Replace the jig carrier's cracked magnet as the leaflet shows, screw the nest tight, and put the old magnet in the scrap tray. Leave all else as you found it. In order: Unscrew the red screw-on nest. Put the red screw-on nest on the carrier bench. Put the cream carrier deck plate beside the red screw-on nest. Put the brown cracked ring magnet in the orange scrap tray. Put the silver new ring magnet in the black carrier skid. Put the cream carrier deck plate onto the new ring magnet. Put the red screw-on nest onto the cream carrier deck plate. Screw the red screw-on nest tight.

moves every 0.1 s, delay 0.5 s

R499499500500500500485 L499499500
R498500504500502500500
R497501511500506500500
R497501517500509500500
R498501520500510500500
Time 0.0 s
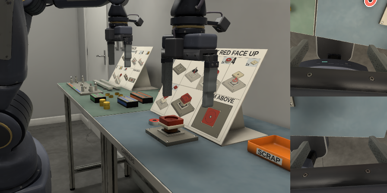C512 R522527375500600500555500417110e446458355 L478517472500600500555500416110e400460478

R498501522500512500500
R498502524500513499500
R498503526500514499500
R498503527500515500500
R498502528500515500500
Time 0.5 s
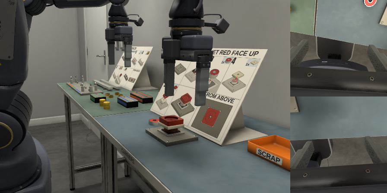C512 R521527381500600500547500411095e447458356 L478516472500600500555500416110e400460478

R497502529500516500500
R496502528500516500500
R496502528501515500500
R497502528501514499500
R498503528500514499500
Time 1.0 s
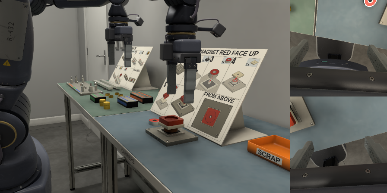C512 R521529394500600500522500402095e451459358 L478516472500600500555500416110e400460478

R499503525500513500500
R499503522500512500500
R499502519500511500500 L498500500
R499500516501509500500
R499500510501506500500
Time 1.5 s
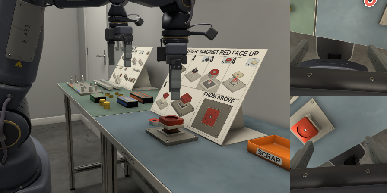C512 R519531410500600500493500400095e456460363 L478516472500600500555500416110e400460478

L499499500
R498499501
hold
hold
hold
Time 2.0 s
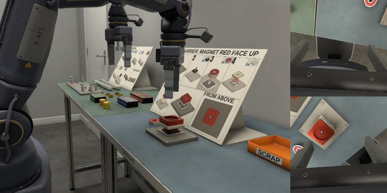C512 R519532421500600500473500404095e461461369 L478517472500600500555500416110e400460478

hold
R498498499
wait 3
R499502503500504500500
R499504505500508500500
R500505506500510500500
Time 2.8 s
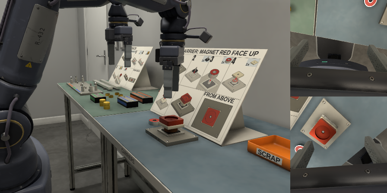C512 R519532421500600500472500404095e461461369 L478517472500600500555500416110e400460478

R500505506500512500500
R500506507500514499500
R500506507500514499500
R501506507500515500500
R502507508500516500500
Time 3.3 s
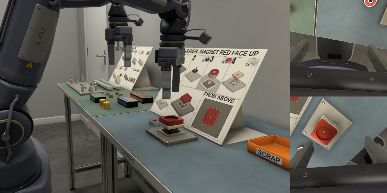C512 R519533422500600500464500407095e462461370 L478517472500600500555500416110e400460478

R501507509500516500500
R500507509500516500500
R500507508500515499500
R500506507500514499500
R500506507500514500500
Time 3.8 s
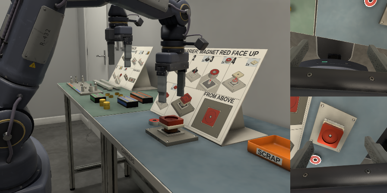C512 R520537426500600500440500420095e464462373 L478517472500600500555500416110e400460478

R501507507500513500500
R500505505500511500500
R500503503500508500500
R500502502500505500500
R499501501
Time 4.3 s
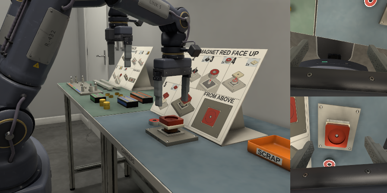C512 R521541431501600500420500440095e466463377 L478516472500600500555500416110e400460478

hold
hold
R499501500
R499504500
R498507500
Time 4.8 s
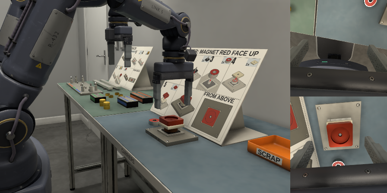C512 R522544433500600499411500454095e467464380 L478517472500600500555500416110e400460478

R498508500
R497509500
R497510500
R498510500501501499500
R498510499
R498510499
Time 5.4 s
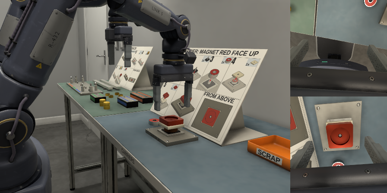C512 R521546433500600499411500454095e467464381 L478517472500600500555500416110e400460478

R499509500
R499508500
R499506500
hold
R499500499
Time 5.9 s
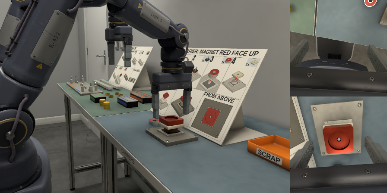C512 R521552433501600500411501455095e468464381 L478517472500600500555500416110e400460478

hold
R499499500
R499499500500500500460
R499498501500500500460
R499497501500501501460
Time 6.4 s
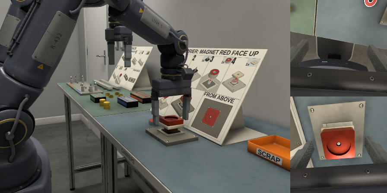C512 R521556433501600500411501455095e469465382 L478517472500600500555500416110e400460478

hold
R499499500500500500460
R499499500500500500460
R499499500500500500460
R499499500500500500490
R499499500500500500490
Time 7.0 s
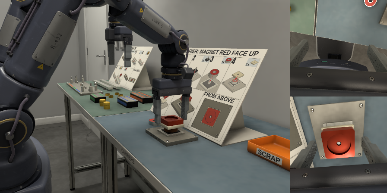C512 R521555433500600500411500455076e469465382 L478517472500600500555500416110e400460478

R499499500500500500490
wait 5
R499499500500493500500
R499500499500485500500
R499500500500482499500
R499500500500482499500
R499500500500483500500
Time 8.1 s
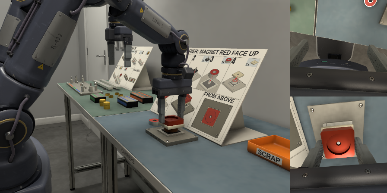C512 R521555433500600500411500455056e469465382 L478517472500600500555500416110e400460478

R499499500500483500500e505503496
R499499500500483500500
R499499500500484500500
R499499501500490500500
hold
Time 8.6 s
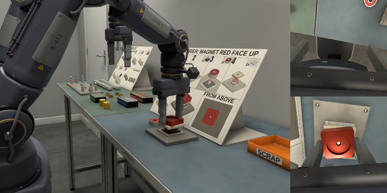C512 R520555433500600500424500435056e470466381 L478516472500600500555500416110e400460478

hold
R499499500500479499500
R499499500500457499500
R500499500500450500500
R500499500500451500500
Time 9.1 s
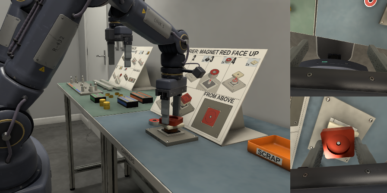C512 R520555433500600500445500417056e471466379 L478517472500600500555500416110e400460478

R500499500501450500500
R500499501501450499500
R499499501500449499500
R499499501500449500500e508506492
R499499501501450500500
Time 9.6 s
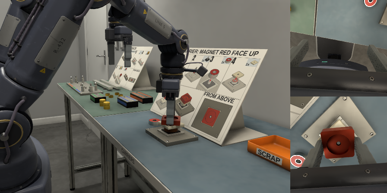C512 R520555433500600500493500400056e473467378 L478517472500600500555500416110e400460478

R499499501501451500500
R499499502500451500500
R499499502500450500500
R498499502501449500500
R498499502501449500500
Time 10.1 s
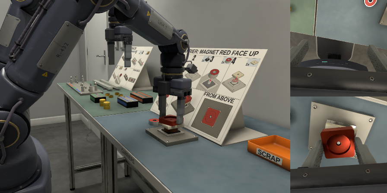C512 R520555432500600499577500436056e476470374 L478516472500600500555500416110e400459478

R498499502501450500500
R498499502501449500500e509510492
R498499502501450501500
R498499502500450501500
R498499501500451500500
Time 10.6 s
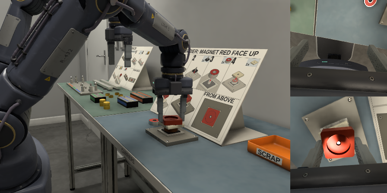C512 R521555432500600499597500525056e479472371 L478517472500600500555500416110e400459478

R498499501501450500500
R498499500501450501500
R498499500500454500500
R498499500500470500500
hold
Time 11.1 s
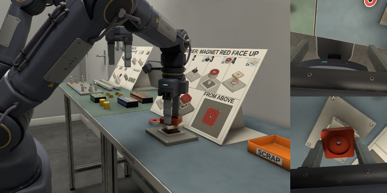C512 R521555432500600499535501594056e483477367 L478517472500600500555500416110e400460478

hold
hold
hold
R498499500500500500530
hold
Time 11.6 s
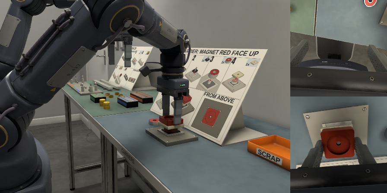C512 R521555433500600500456500590056e485480364 L478517472500600500555500416110e400460478

hold
hold
hold
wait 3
R499500500500512500500
R499500500500532500500
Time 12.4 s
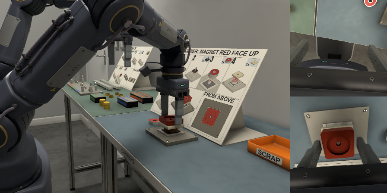C512 R521555433500600500455500589073e485480364 L478516472500600500555500416110e400460478

R499499500500547500500e496495505
R499499500500551500500
R499499501500552500500
R498499501500552500500
R498499500500551500500
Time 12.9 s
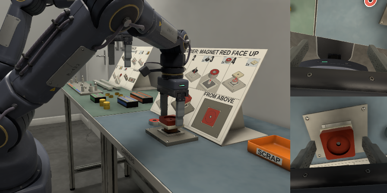C512 R521555433500600500468500595086e485480364 L478517472500600500555500416110e400460478

R499498499500551500500
R499498500500552500500
R499499500500551500500
R499500500500551500500e497497506
R499499500500552500500
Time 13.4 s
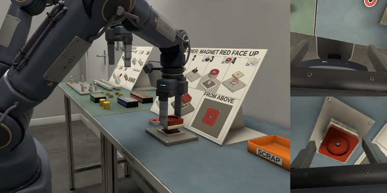C512 R521555433500600500560500580086e482476368 L478517472500600500555500416110e400460478

R500499500500552500500
R500499500500552500500
R499499500500551500500
R498499500500551500500
R498499500500552500500
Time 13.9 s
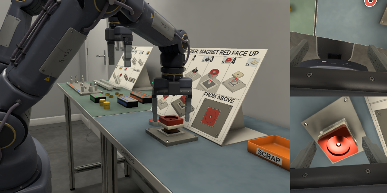C512 R521555433500600500600500495086e478472371 L478517472500600500555500416110e400460478

R498499500500551500500
R498499500500551500500
R498499500500551500500e497497505
R499499500500552500500
R499500500500551500500
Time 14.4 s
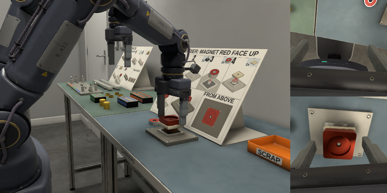C512 R521555433500600500551500414086e475469375 L478517472500600500555500416110e400460478

R499500500500552499500
R499500499500551499500
R499499499500540500500
R499499500500519500500
hold
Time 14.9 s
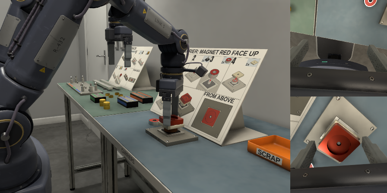C512 R521555433500600500456500410086e472467378 L478517472500600500555500416110e400459478

hold
R499499500500499500460
R499499500500499500460
R499499500500500500460
R499499500500500500460
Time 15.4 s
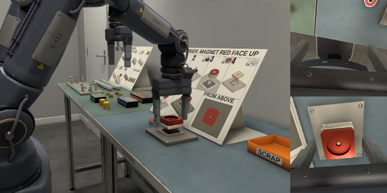C512 R521555433500600500410500456086e469465382 L478517472500600500555500416110e400459478

R499499500500500500460
R499499500500500500460
R499499500500496500490
R499499500500478500490
R499499500500459500490
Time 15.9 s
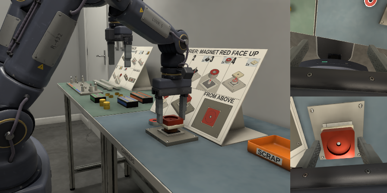C512 R521555433500600500411500455061e469465382 L478517472500600500555500416110e400459478

R499499500500449500500
R499499500500448500500e508505491
R499499501500449500500
R499499501500448500500
R500499501500448500500
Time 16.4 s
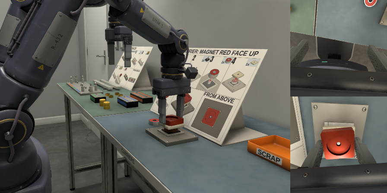C512 R521555433500600500423500436056e470465381 L478517472500600500555500416110e400459478

R500499501500448500500
R500499501500448500500
R500499501500448500500
R499499501500448500500
R499499501501449499500
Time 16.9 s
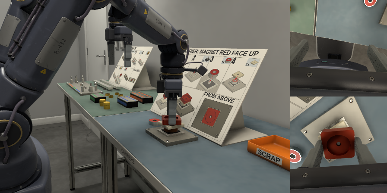C512 R521555433500600500510500401056e473468377 L478516472500600500555500416110e400459478

R499499501501449499500e507507491
R499498501500448500500
R499498501500449500500
R499498501500448500500
R499498501501449500500
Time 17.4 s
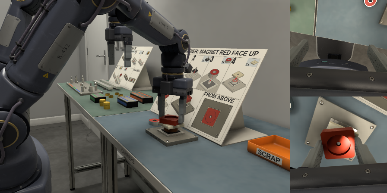C512 R521555432500600499588500453056e476470374 L478517472500600500555500416110e400459478

R499498501501448500500
R499498501501448499500
R499498500500447499500
R499498500500447500500e509510493
R499498500500448500500
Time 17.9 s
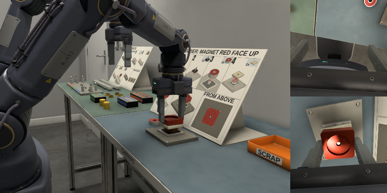C512 R521555432500600499588501547056e480473370 L478516472500600500555500416110e400460478

R499498501500449500500
R499498501500452500500
R500498500501470500500
hold
hold
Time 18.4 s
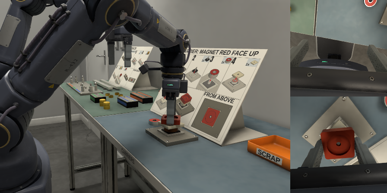C512 R521555432500600499509501600056e483477367 L478517472500600500555500416110e400460478

R499498501
hold
hold
hold
R499498500500500499530
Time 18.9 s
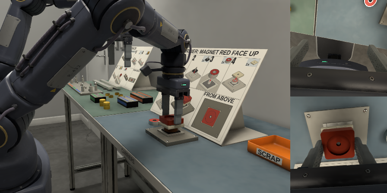C512 R521555433499600500455500589056e486480364 L478516472500600500555500416110e400460478

hold
hold
R499498500500500500500
hold
R499499500
hold
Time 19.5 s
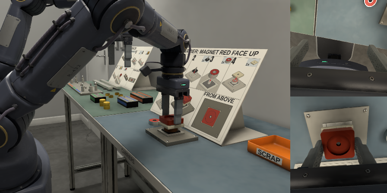C512 R521555433500600500455500589056e486480364 L478517472500600500555500416110e400460478

hold
R498499500500512500500
R498499500500532500500
R498499500500547500500
R499499500500552500500e496494505
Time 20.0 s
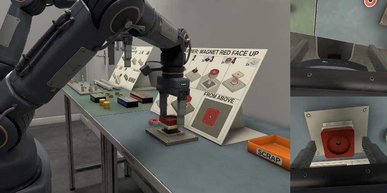C512 R521554433500600500455500589086e486480364 L478517472500600500555500416110e400460478

R499499500500551500500
R499499500500551499500
R499499501500552499500
R499500501500551500500
R498500500500552500500
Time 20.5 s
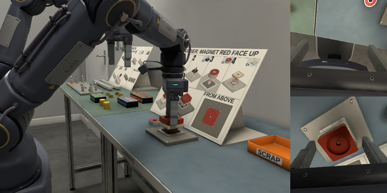C512 R521554433500600500506500600086e484478366 L478517472500600500555500416110e400460478

R498500500500552500500
R499500500500551500500
R499499500500551500500e496497505
R499499499500551500500
R499499499500551500500
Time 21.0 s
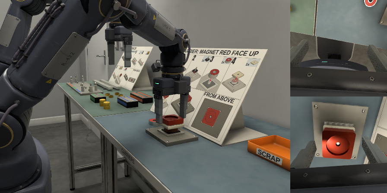C512 R521555433500600500586500551086e480474369 L478517472500600500555500416110e400459478

R499499500500551499500
R498499501500552499500
R498499501501551500500
R499499500501552500500
R499499500500551500500
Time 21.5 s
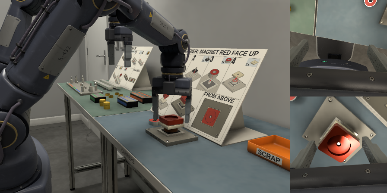C512 R521555432500600500590500457086e477471373 L478517472500600500555500416110e400460478

R499498500500552500500
R499498500500551500500e497498505
R499499499500551500500
R499500499500552500500
R499499500500551500500
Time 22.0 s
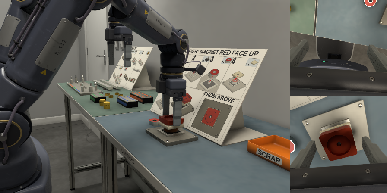C512 R521555433500600500514500401086e473468376 L478517472500600500555500416110e400460478

R499499500500540500500
R499499500500519499500
hold
hold
hold
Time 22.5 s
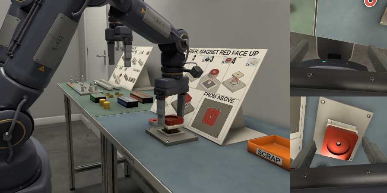C512 R521555433500600500426500433086e471466380 L478517472500600500555500416110e400460478

R499500500500500500460
R499500500500500500460
R499499500500500500460
hold
R498499500500500500460
R498499500500500500460
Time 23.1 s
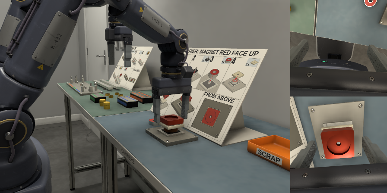C512 R521555433501600500411500455086e469465382 L478517472500600500555500416110e400460478

R499499500500500500490
R499499500500500500490
R499499500500488500490
R499499500500467500500
R499499500500453500500
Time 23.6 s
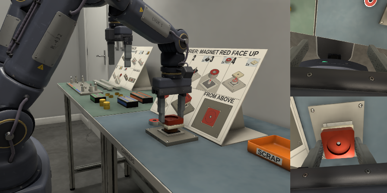C512 R521555433500600500411500455056e469465382 L478517472500600500555500416110e400460478

R499500500500450500500
R499500500500449500500
R499500500500449500500e509506492
R499500500500448500500
R499500500500448500500
R499500500500449500500
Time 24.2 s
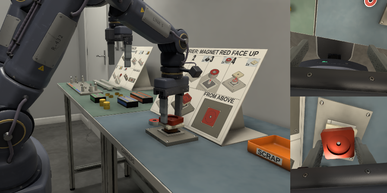C512 R521555433501600500437500422056e470466380 L478517472500600500555500416110e400460478

R499500500500448500500
R499500501500448500500
R499499501499449500500
R499499501500449500500
R499500501500449500500
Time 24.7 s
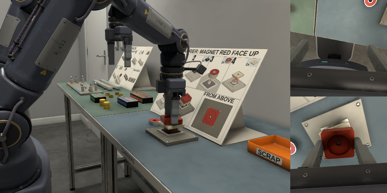C512 R521555433500600500529500404056e474468376 L478517472500600500555500416110e400460478

R499500501500449500500e509508493
R499499501500449500500
R499499501500448500500
R499499501500448500500
R499499501501449500500
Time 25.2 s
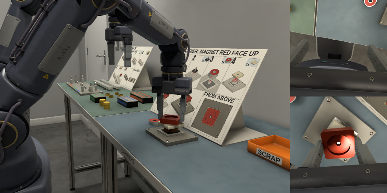C512 R521555432500600500596500472056e477471373 L478517472500600500555500416110e400460478

R499499501501449500500
R499499501501447500500
R499499501500447499500e509510493
R499499501500449499500
R499499501501449500500
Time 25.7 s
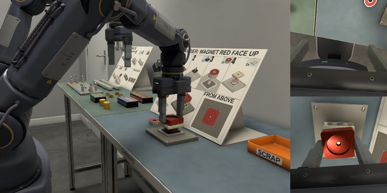C512 R521554432500600499577501564056e481474369 L478517472500600500555500416110e400460478

R499499501501459500500
R499499501500481500500
hold
hold
hold
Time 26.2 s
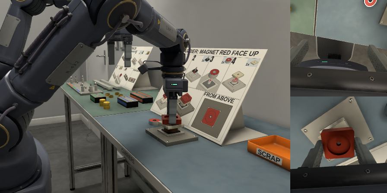C512 R521554433500600499490501600056e484479366 L478516472500600500555500416110e400460478

hold
hold
R499498501
R499497501
R498495501501500499500
hold
R498499500500500500500
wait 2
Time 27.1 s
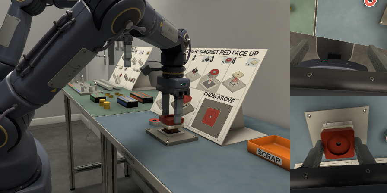C512 R521554433499600499455501589056e486480365 L478517472500600500555500416110e400460478

hold
hold
hold
R499498501500500500530
hold
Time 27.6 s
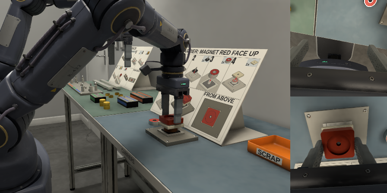C512 R521554433500600499455501589056e486480365 L478517472500600500555500416110e400460478

hold
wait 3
R499500499501502499500
R498500499501518499500
R498500500500538500500
R499500501500549500500
